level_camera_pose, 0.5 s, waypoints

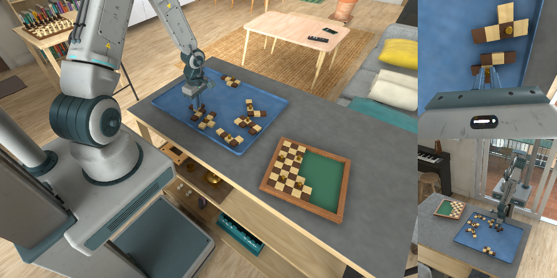R -68 605 737, 0 100 0, -59 0 -80, 11. Base. Camera 637, -2 74 67, 100 3 0
R483651434500600500441500420011 B500500500

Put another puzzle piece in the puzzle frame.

R483648434500600500441500420000
